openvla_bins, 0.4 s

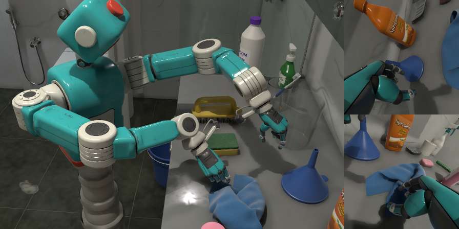R 128 151 849, 41 60 68, 44 52 -73, 19, tips 10 11 82, 9 50 83, 4 29 49, -7 26 43, -14 26 39. L 244 69 832, 4 77 64, -82 -34 46, 20, tips 10 -10 82, 10 -52 83, 4 -29 48, -7 -27 44, -14 -26 39. Camera 654, 1 -82 -58

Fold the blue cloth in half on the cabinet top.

127 128 127 128 128 128 76 128 128 128 128 128 128 128 128 128 128 128 128 128 128 128 128 128 128 128 128 128 83 128 128 128 128 128 128 128 128 128 128 128 128 128 128 128
